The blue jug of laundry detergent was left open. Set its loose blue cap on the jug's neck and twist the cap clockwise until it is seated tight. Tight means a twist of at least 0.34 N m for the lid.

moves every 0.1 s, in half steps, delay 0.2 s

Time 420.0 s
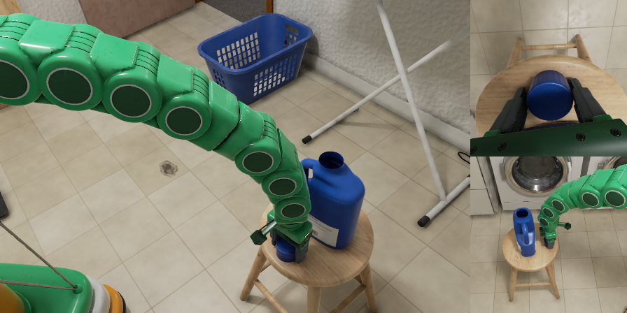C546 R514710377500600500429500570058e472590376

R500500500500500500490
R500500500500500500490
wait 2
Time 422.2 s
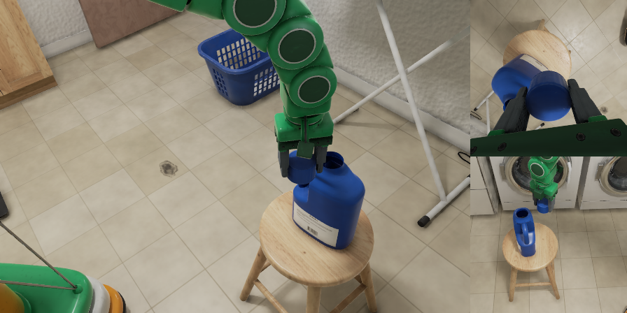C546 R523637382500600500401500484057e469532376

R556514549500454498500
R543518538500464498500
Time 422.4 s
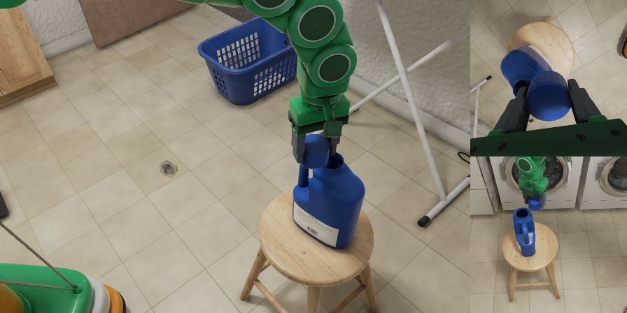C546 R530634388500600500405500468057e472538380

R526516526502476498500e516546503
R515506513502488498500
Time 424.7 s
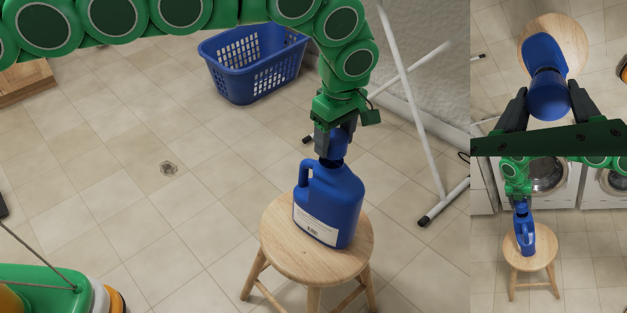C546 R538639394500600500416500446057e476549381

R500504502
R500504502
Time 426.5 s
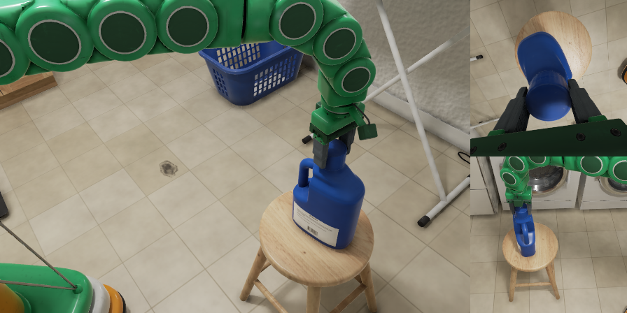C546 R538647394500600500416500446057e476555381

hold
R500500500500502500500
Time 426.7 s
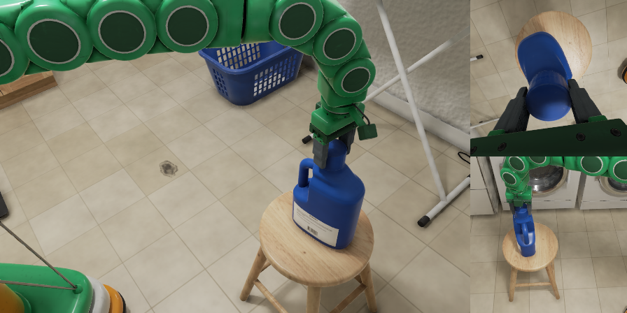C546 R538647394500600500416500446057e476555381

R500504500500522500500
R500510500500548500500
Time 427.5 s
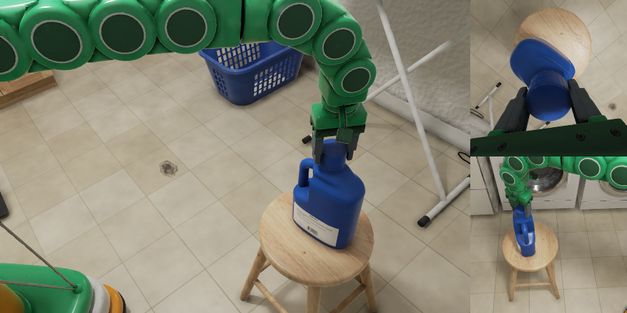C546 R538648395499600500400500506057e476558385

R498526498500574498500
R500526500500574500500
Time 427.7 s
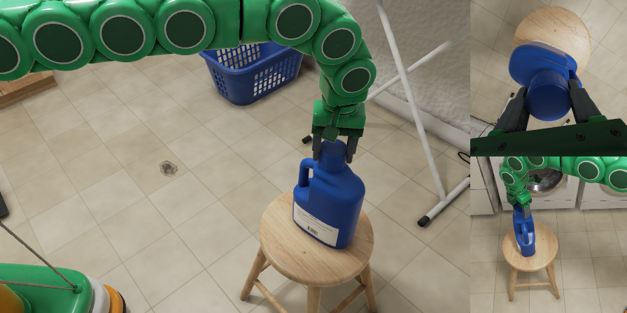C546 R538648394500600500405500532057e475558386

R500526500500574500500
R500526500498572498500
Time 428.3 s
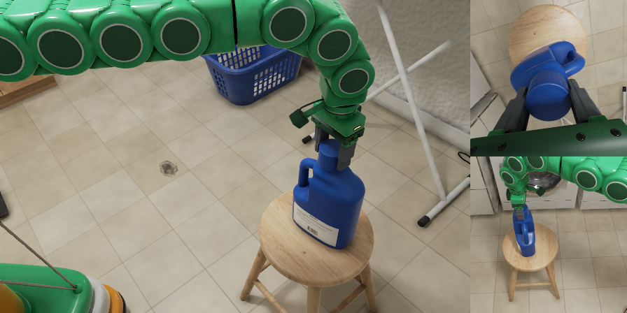C546 R538648395500600500457500590057e473564388

R498524498498572500500
R498526498498574500500
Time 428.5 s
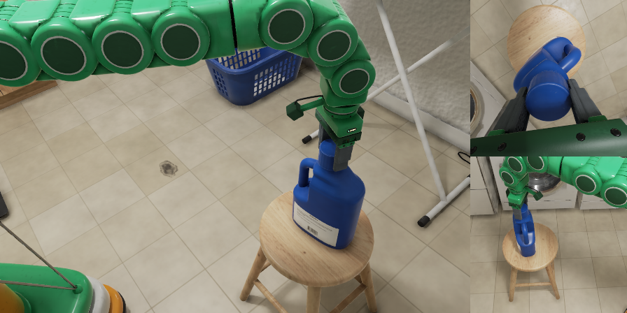C546 R538648395499600500483500599057e473566389

R500524498498574500500
R500524498498574500500
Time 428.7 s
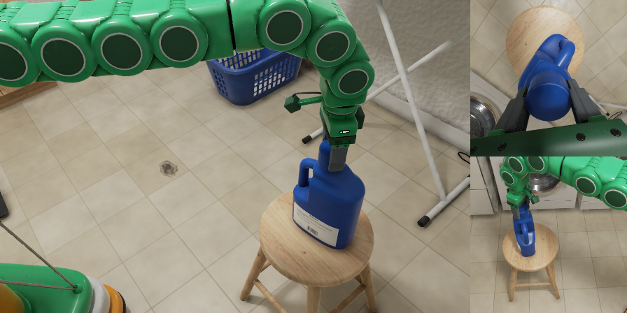C546 R538648395500600500509500600057e472566389

R500524498498574500500
R498524498498574500500
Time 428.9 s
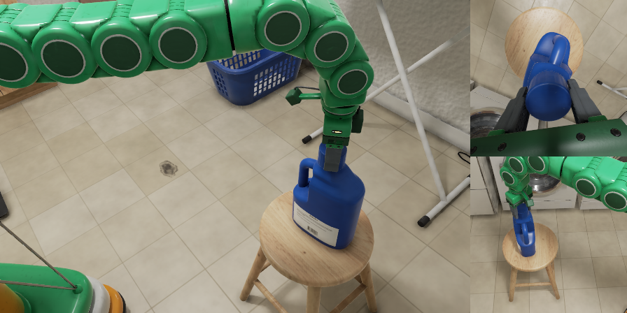C546 R538648395500600500536500593057e472567389

R498524498498574500500
R498524498498572502500
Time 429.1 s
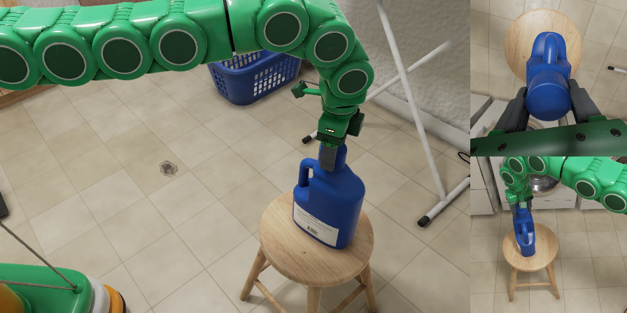C546 R538648395500600500559500581057e472568390

R498524498498572502500
R496526498498574500500
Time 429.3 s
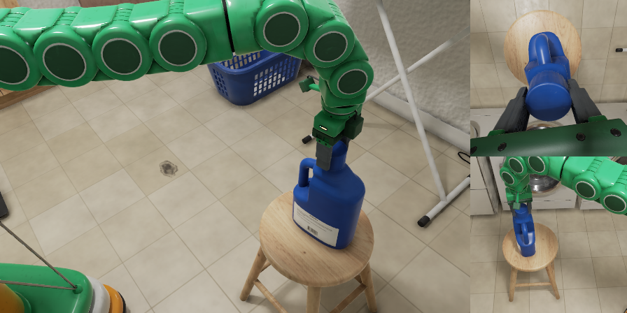C546 R538648395500600500579500562057e472569390

R496526496500574500500
R496526496500572502500
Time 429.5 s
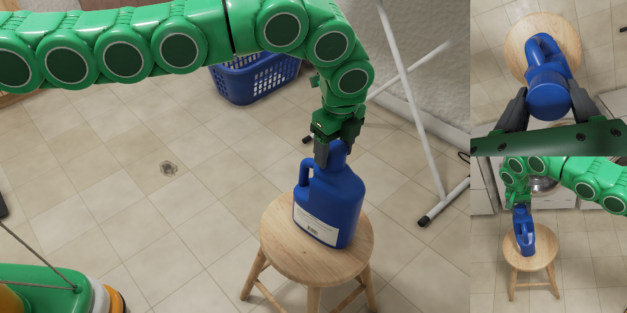C546 R538648395500600500592500539057e472569390

R496528498498572502500
R496528498500574502500
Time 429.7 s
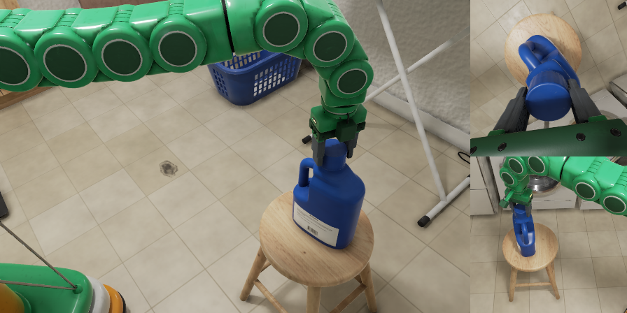C546 R538648395500600500599500513057e472569390

R496526498500570502500
R496526498500564502500
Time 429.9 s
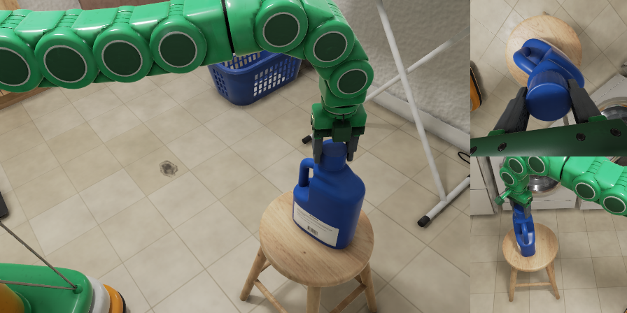C546 R539648395500600500599500487057e472569390

R496528498500554502500
R496528498500544502500
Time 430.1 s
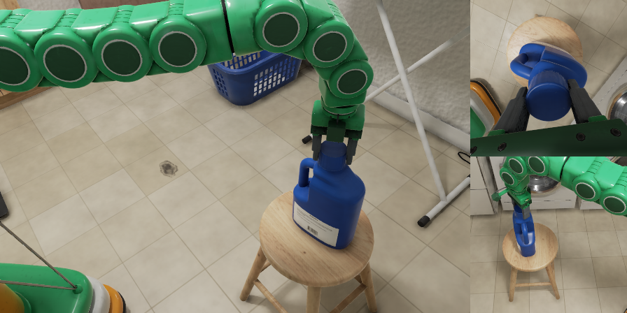C546 R539648395500600500593500463057e472569390

R496528498500540502500
R496528498502538502500
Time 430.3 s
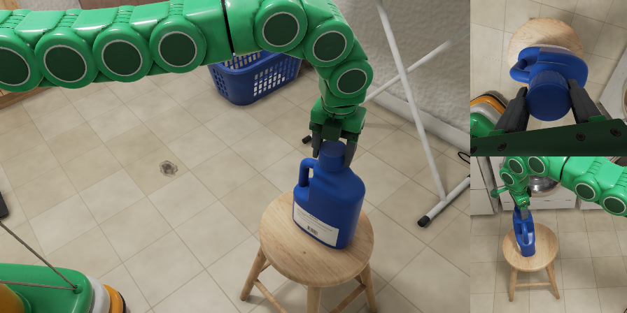C546 R539648395500600500584500446057e472569390

R496526496502538502500
R495528494500538504500
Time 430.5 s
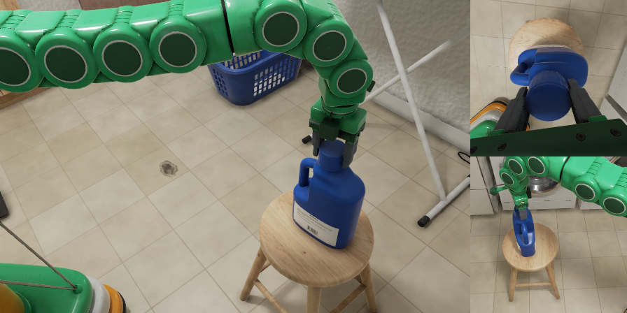C546 R539648395501600500576500435057e471569391

R495528494500540504500
R495528494502540502500
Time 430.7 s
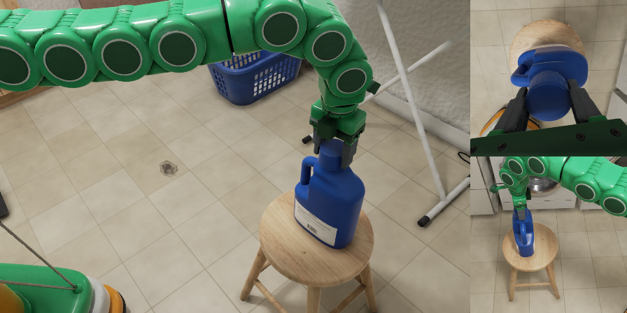C546 R539648395501600500567499426057e472569390

R500500500500488500500
hold
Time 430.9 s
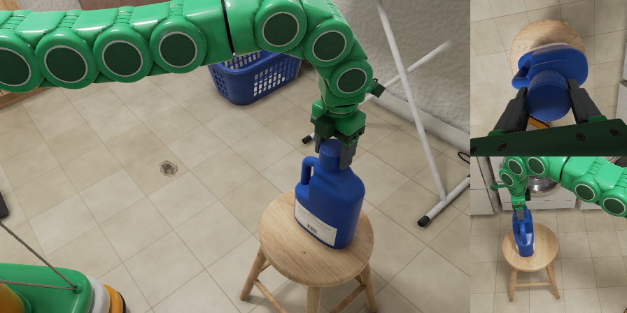C546 R539648395501600500557499418057e472569390

hold
hold
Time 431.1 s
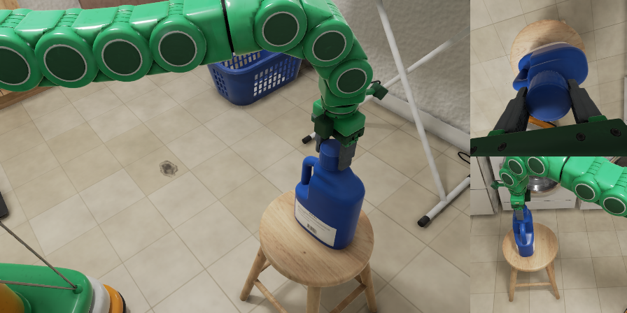C546 R539648396501600499563499423057e472569391

hold
R498500500500500500515
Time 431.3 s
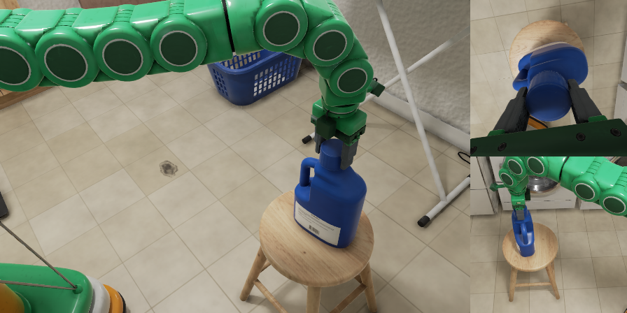C546 R539648395501600500564499423057e472569390

R498500500500500500514
R498500500
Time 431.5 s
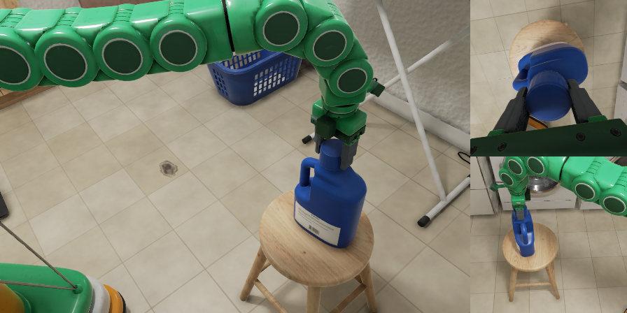C546 R539648395501600499564499423058e472568391

hold
R500490500500500500514
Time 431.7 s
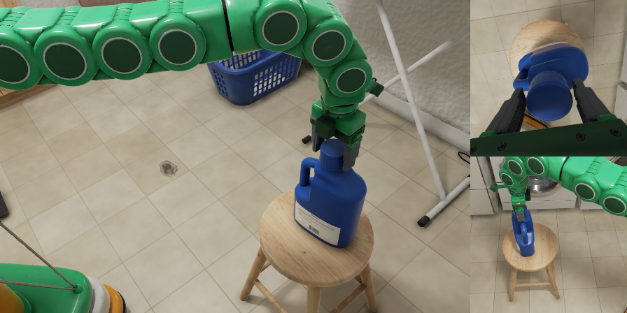C546 R539648395501600499564499423071e472568391

R500474498e506464495
R500452498500500500516e507438493
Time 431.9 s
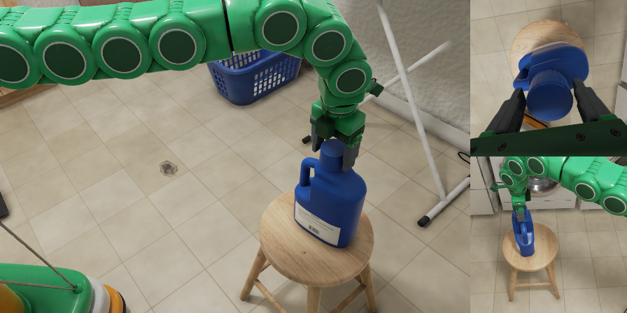C546 R539648396501600499564499423072e471568391

R502426500e502432494
R498416504
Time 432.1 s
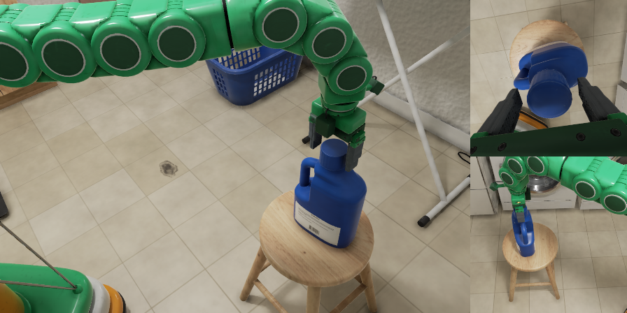C546 R539645395501600499564499423092e472561390

R498410504
R498420504
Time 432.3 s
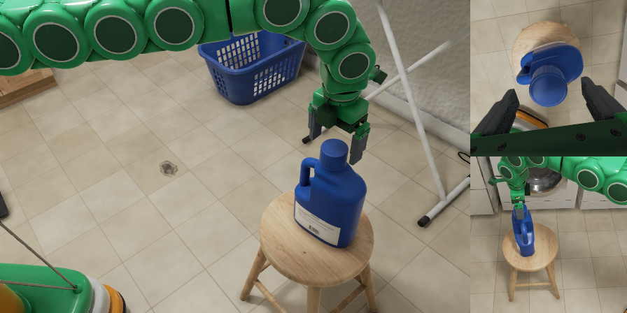C546 R539637395501600499564499423094e471554390

R498442500
R498464498
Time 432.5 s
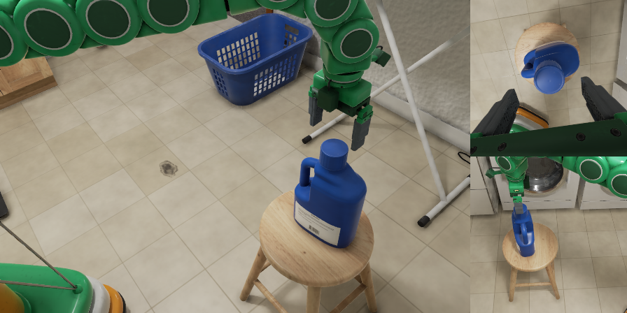C546 R539627396502600500564499423094e471548390

R498484498
hold
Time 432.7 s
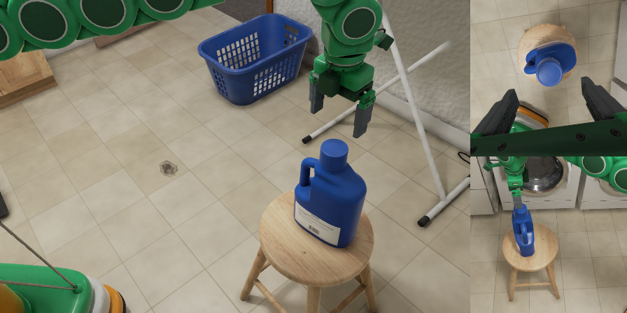C546 R539622396501600499564499423094e470546390

hold
hold
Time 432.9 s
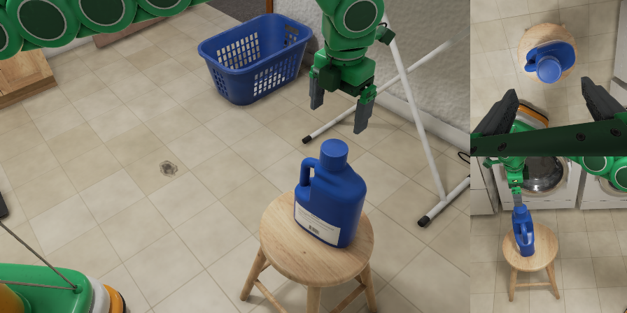C546 R538621396501600499564499423094e471545390

hold
hold
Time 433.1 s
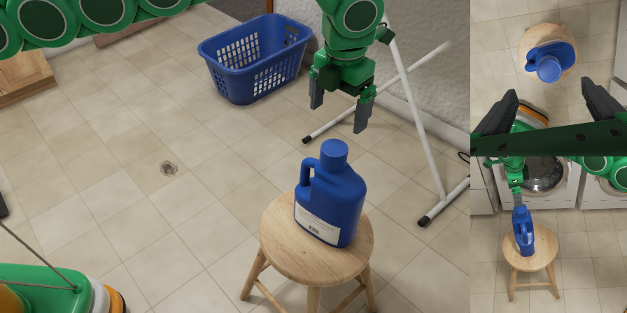C546 R539621396501600499564499423094e471546390

hold
hold
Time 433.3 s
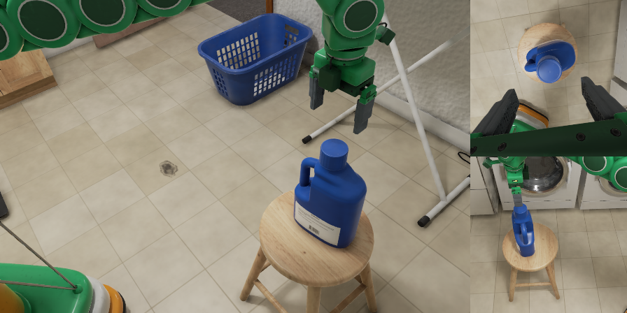C546 R539621396501600499564499423094e471546390

hold
hold
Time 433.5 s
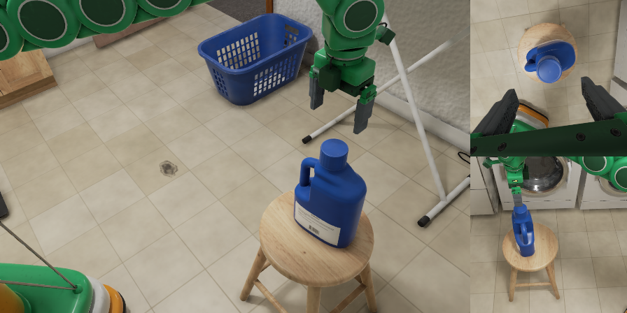C546 R539621396501600499564499423094e471546390

hold
hold
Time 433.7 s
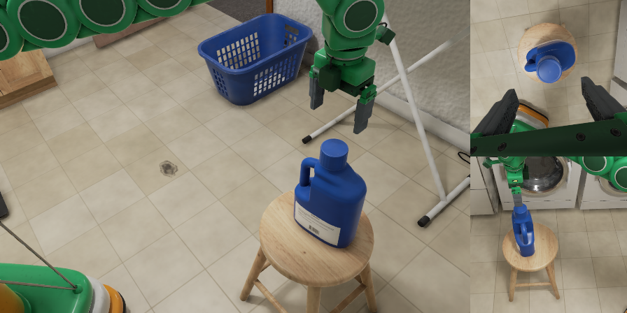C546 R539621396501600499564499423094e471546390

done
